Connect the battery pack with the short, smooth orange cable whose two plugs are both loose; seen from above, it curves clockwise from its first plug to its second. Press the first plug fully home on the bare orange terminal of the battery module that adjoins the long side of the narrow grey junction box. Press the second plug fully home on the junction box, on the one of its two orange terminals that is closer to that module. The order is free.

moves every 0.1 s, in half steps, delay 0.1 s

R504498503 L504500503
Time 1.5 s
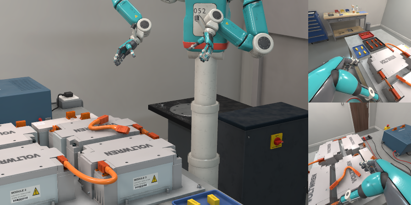C516 R469589725504559419408533520063t510492581i514569582m503570583r492570580l481569568e458526770 L535580703428567482453471584063t510508581i514431582m503430583r492430580l481431568e598577726

hold
Rr500493501l500499501
Ri501500500m501500500r500472496l501484505
Ri502500500r501460481l504464497
Rm501500500r502465465l505459479 L503498501
Rm501500500r502482467l504472470
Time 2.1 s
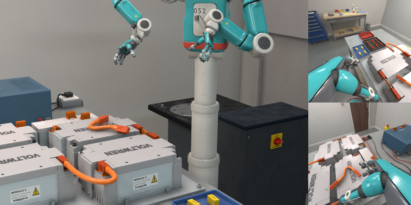C516 R469589725504559419408533520063t510492581i515569582m503570583r492544577l483553572e458526770 L535580703428567482453471584063t510508581i514431582m503430583r492430580l481431568e598577726

Rr501496480l501492475
Rl500500488
hold
R501498502499496503500l500500498
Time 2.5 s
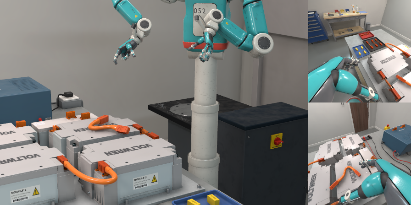C516 R469589725504559419408533520063t510492581i516569582m504570583r494527544l486526542e458526770 L535580703428567482453471584063t510508581i514431582m503430583r492430580l481431568e598577726

R498496501499488507500t500501500i500499500m500499500
R495494498499480512500l500500499
R494492497501472515500t500501500m500498500
R492490497500466518500m500499500
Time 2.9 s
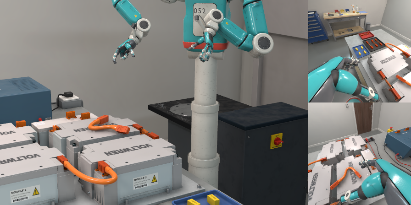C516 R469589725508559420405529512063t510493581i516568582m504569583r494527544l486526540e458524768 L535580703428567482453471584063t510508581i514431582m503430583r492430580l481431568e598577726

R492490497500464518500t500501501i500499501m500498500
R492490497499464521500m500499500
R492488497499464521500t500502501i500498501m500498500
R491488496501464520500m500499500
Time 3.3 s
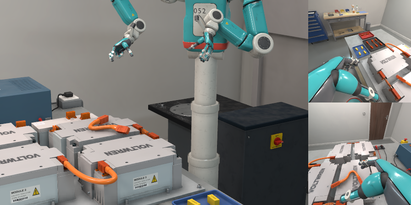C516 R467587724520561423402517488063t510494582i516568583m504567583r494527544l486526540e459518764 L535580703428567482453471584063t510508581i514431582m503430583r492430580l481431568e598577726

R491490496500464518500m500499500
R491490496499464519500t500504501m500498500
R491490496499466519500t500517502i499494501m500491500r500500499l500500499
R491488496499466521500t500502500i500499500m500498500r499500500
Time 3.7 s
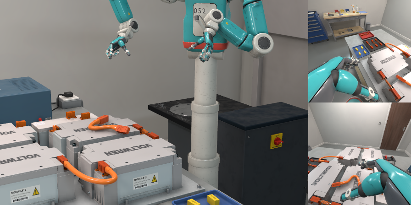C516 R465585723530564430407503463060t510496582i516566583m504566583r494527544l486526540e460514761 L535580703428567482453471584063t510508581i514431582m503430583r492430580l481431568e598577726

R492488497501464520500t500516501i499493502m500492500r500500499
R494488497501464520500t500493498i500501499m500503500r500500501
R493490495499464519500t500493499i500502499m500502500l501500501
R491490496499466519500t500493499i500503499m500502500l501500500e505490484
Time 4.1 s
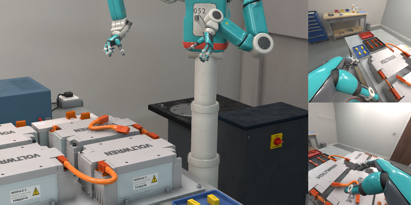C516 R462584722538570439420492441043t510508584i515561584m504559583r493527543l486526539e461511758 L535580703428567482453471584063t510508581i514431582m503430583r492430580l481431568e598577726

R491490496500466518500t500496499m500501500e506492481
R493488495501464520500t500503500i500499500m500497500r500500499e506492481
R493488495499464521500t501518500i500491501m500491499r500500498l500500499e504494487
R494488497499464519500t500505501i500498501m500497500r500500499l499500500e504496487
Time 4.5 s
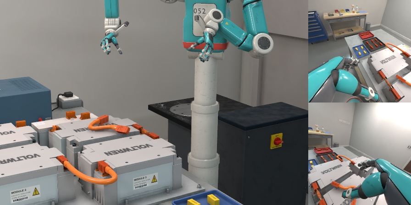C516 R460582720543575449440482422053t510500583i515564583m504562583r494527544l486526539e462510755 L535580703428567482453471584063t510508581i514431582m503430583r492430580l481431568e598577726

R494488497499466519500t501518498i500491500m500491499r500500499l500500499
R493488495501466520500t499491499i500502499m500505501r500500501l500500501
R493488495501464520500t499490498i500503498m500504500
R495490496500464518500t499489499i500503499m500505500
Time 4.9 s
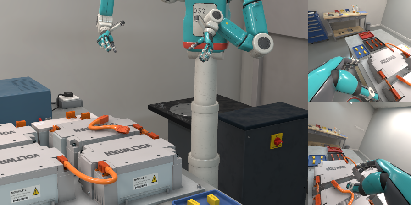C516 R458580719543581460464475410032t511514583i515556584m504554582r494527543l486526538e463508752 L535580703428567482453471584063t510508581i514431582m503430583r492430580l481431568e598577726

R495490496499464519500
R494488497499464519500
R493488495499464521500m500499500
R495490496501466520500e502500495
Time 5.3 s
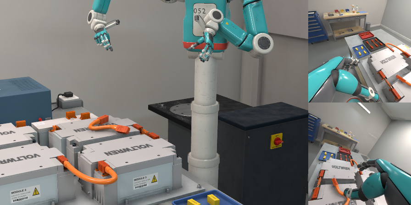C516 R456578718541586471492472404047t510503582i515559583m504559583r494527544l486526539e464508750 L535580703428567482453471584063t510508581i514431582m503430583r492430580l481431568e598577726

R495488496500466518500t500501500m500499500e498500505
R494488497499464519500i501499500m500499500e497502504
R494488497499464519500t500502500m500499500
R495490496501464520500t500505500i500499500m500498500
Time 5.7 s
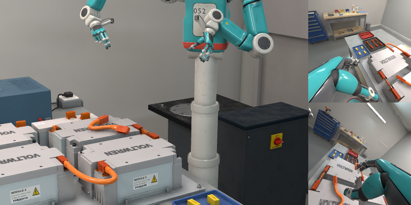C516 R454576717535592481520473406046t510503582i515559583m504559583r494527544l486526539e464508750 L535580703428567482453471584063t510508581i514431582m503430583r492430580l481431568e598577726

R495490496501466520500t500502500i500499500m500499500e502502495
R495488496499466521500t500505500i500498500m500498500
R495488496499464519500t500500501i500499500
R496488497500464518500t500499500i500498500
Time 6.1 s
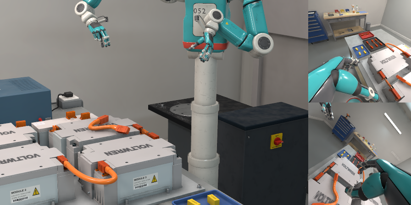C516 R452574716526596489547478414041t510506582i516558583m504557583r494527544l486526539e465507748 L535580703428567482453471584063t510508581i514431582m503430583r492430580l481431568e598577726

R496490497500464518500t500499500i500499500m500499500
R496490497499464521500t500505500i500498500m500498500
R495488496499464521500t501515498i499494500m500494499r500500498l500500499
R496490497499470516500t500505500i500497500m500497500r500500499l501500500
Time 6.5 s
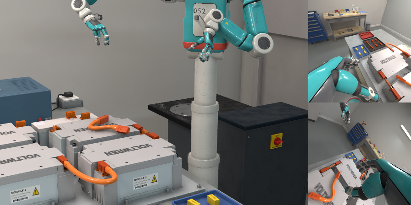C516 R450573715515599494570485430039t510507582i516556583m504555583r494527544l486526539e466508745 L535580703428567482453471584063t510508581i514431582m503430583r492430580l481431568e598577726

R499492498500476513500t500496500i500499500m500501500r500500501l501500500
R501494502500486509500i500502500r500500501l500500501
Ri500502500
R504498503
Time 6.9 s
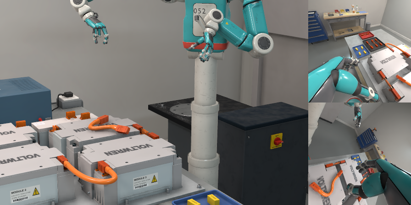C516 R449571714506600496582493444034t510510582i516553583m504554582r494526544l486526539e467507743 L535580703428567482453471584063t510508581i514431582m503430583r492430580l481431568e598577726

hold
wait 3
R506498503
R509496504
hold
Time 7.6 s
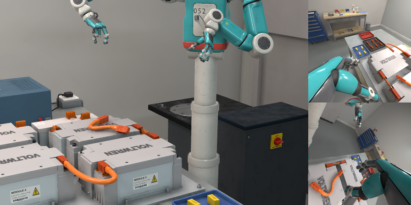C516 R449571715506600496582493444037t510507582i515555583m504555582r494527544l486526540e467507743 L535580703428567482453471584063t510508581i514431582m503430583r492430580l481431568e598577726

hold
hold
R504500503 L504500503
R504504503 L504506503
R504514503e496520505 L504516503e499516498
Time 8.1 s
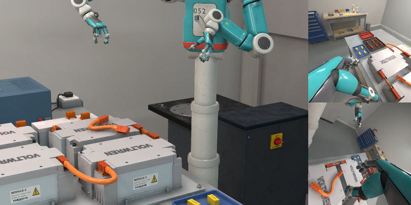C516 R449571715506600496582493444037t510507582i515555583m504555582r494527544l486526540e467507743 L535580703428567482453471584063t510508581i514431582m503430583r492430580l481431568e598577726

R504524503e494532510 L504524503e496528497
R505534504e494540510 L502534504e495538496
R504540503e493546508 L501542502e499540498
R505550502e492552506 L503552501e504544503
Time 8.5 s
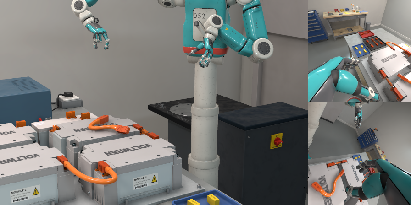C516 R449578715506600496582493444037t510507582i515555583m504555582r494527544l486526540e466512745 L535586703428567482453471584063t510508581i514431582m503430583r492430580l481431568e598582726

R505548502e494552505 L505550502e504544503
R505546504e495550503 L504546503e500544500
R504542503e496548502 L504542503e497542499
R504538503e498546501 L503540501e496542497
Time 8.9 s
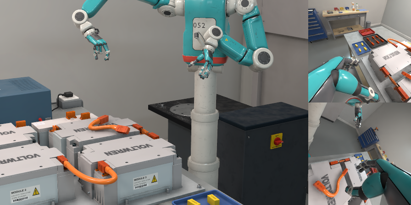C516 R449588715506600496582493444037t510507582i515555583m504555582r494527544l486526540e465521746 L535597703428567482453471584063t510508581i514431582m503430583r492430580l481431568e599591727

R504538503e498546501 L503540501e496542497
R504538503e498546501 L503538501e495542496
R505542502e496548502 L504542503e496542497
R505544502e496550502 L504544503e499544498
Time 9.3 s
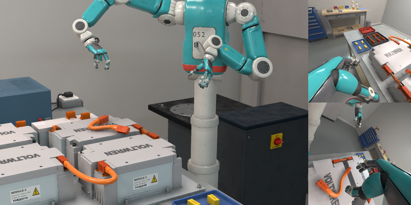C516 R449596715506600496582493444037t510507582i515555583m504555582r494527544l486526540e465530747 L535605703428567482453471584063t510508581i514431582m503430583r492430580l481431568e599600726

R504542503e498548501 L504544503e497544499
R504540503e497548499 L504542503e497544499
R504540503e498546501 L502540504e496544497
R504540503e497548499 L501542502e496544497
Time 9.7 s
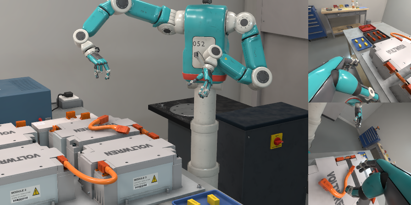C516 R449606715506600496582493444037t510507582i515555583m504555582r494527544l486526540e464540748 L535614703428567482453471584063t510508581i514431582m503430583r492430580l481431568e599609726

R504542503e497548499 L503544501e499544498
R504542503e497548499 L503544501e499544498
R504542503e498548501 L504542503e496544497
R504540503e498546501 L503540501e495544496
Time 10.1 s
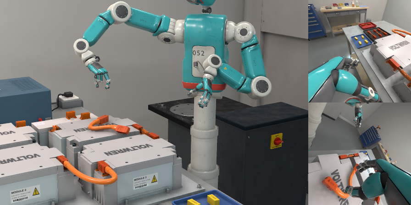C516 R449616715506600496582493444037t510507582i515555583m504555582r494527544l486526540e464551748 L535625703428567482453471584063t510508581i514431582m503430583r492430580l481431568e599621726

R504540503e498546501 L501542502e496544497
R504538503e498546501 L501542502e496544497
R505542502e496548502 L501544502e496544497
R505540502e496546502 L503542501e496544497
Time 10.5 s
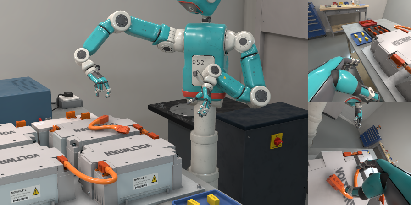C516 R449624715506600496582493444037t510507582i515555583m504555582r494527544l486526540e464558749 L535632703428567482453471584063t510508581i514431582m503430583r492430580l481431568e598627726

R504536503e498544501 L503540501e495544496
R504530503e499540503 L503532501e490544494
R504522503e499532503 L501522502e490534494
Re498520501 L502512504e494518497
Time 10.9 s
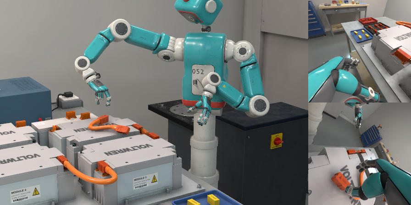C516 R449631715506600496582493444037t510507582i515555583m504555582r494527544l486526540e463566750 L535640703428567482453471584063t510508581i514431582m503430583r492430580l481431568e598637725

R504502503
hold
L503500501
hold
hold
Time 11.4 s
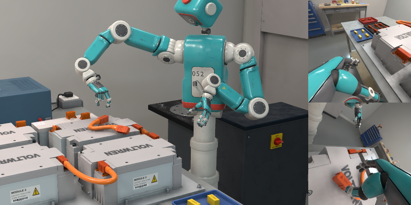C516 R449632715506600496582493444037t510507582i515555583m504555582r494527544l486526540e463568751 L535641703428567482453471584063t510508581i514431582m503430583r492430580l481431568e597639725

R501508502
R501520502m500499500
R500532500e495526478
R499542498t500502500e498532470
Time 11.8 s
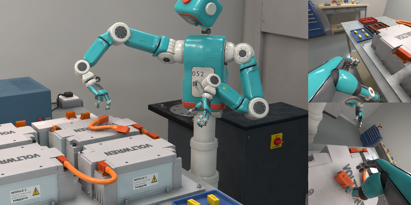C516 R449635714506600496582493444037t510507582i515555583m504554582r494527544l486526540e463569750 L535641703428567482453471584063t510508581i514431582m503430583r492430580l481431568e597639725

R499540498t501510499i500496500m500496500l500500499e499532471
R502534499500500500500t500502500i500498500m500498500e499530476
R504524503t501511498i500493499m500494499r500500499e500522482
R504516503t500497500i501500500m500501500r499500500
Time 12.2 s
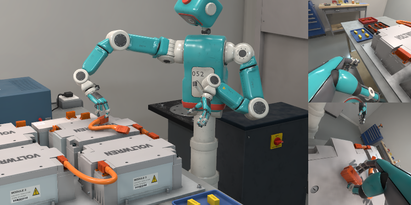C516 R448643714506600496582493444030t510512582i515552583m504552582r494527544l486526539e462575745 L535641703428567482453471584063t510508581i514431582m503430583r492430580l481431568e597639725

Ri500501500m500501500r500500501
R504502503r500500501
hold
R504498503t500505500i500495500m500496500
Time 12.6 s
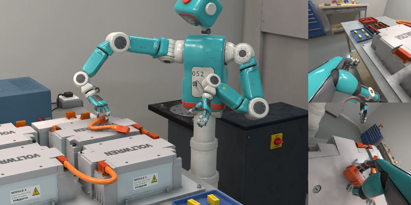C516 R448645714506600496582493444032t510510582i516552583m504552582r493526544l486526539e462577744 L535641703428567482453471584063t510508581i514431582m503430583r492430580l481431568e597639725

Rt500505500i500495500
Ri500495500m500496500
Rt500504500i500495500m500495500
Rt500504500i500496500
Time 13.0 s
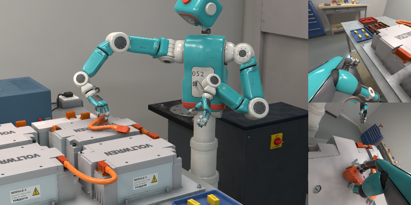C516 R448645714506600496582493444023t510515582i516547583m504548582r493526544l486526539e462577744 L535641703428567482453471584063t510508581i514431582m503430583r492430580l481431568e597639725

Rm500495500
Rt501511497i499494498m500495498r500500499
Rt503525489i498487495m499488495r500500498l501500499
Rt505534480i498482492m499483491l501500498
